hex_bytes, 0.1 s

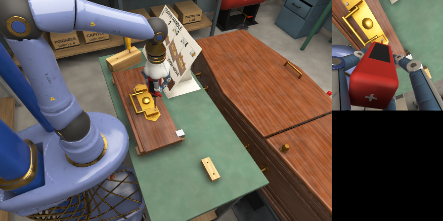R -16 589 561, 3 100 4, 78 0 -62, 28, tips 0 -47 146, 12 3 148, 5 5 142. Base. Camera 809, 2 79 61, 100 -2 0

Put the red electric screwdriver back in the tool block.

8018007F3800800800C22800800800800800800800800800800800800
